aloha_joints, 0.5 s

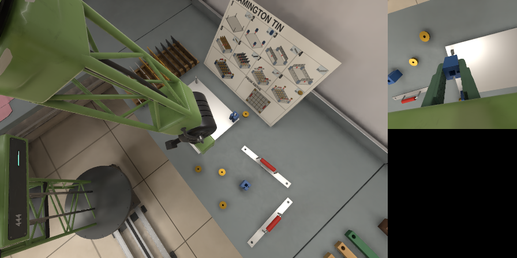R joints 1 44 113 0 23 -23, 796 -11 952, 0 0 -100, -37 93 0, 25. Torso joints 755. Base. Camera 778 -158 1556, 3 32 -95, 95 -32 -7
[0.015, 0.769, 1.969, -0.001, 0.405, -0.394, 0.24, 0.755, 0.000, 0.000, 0.000]

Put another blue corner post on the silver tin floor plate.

[0.013, 0.796, 1.972, -0.001, 0.375, -0.392, 0.16, 0.755, 0.000, 0.000, 0.000]
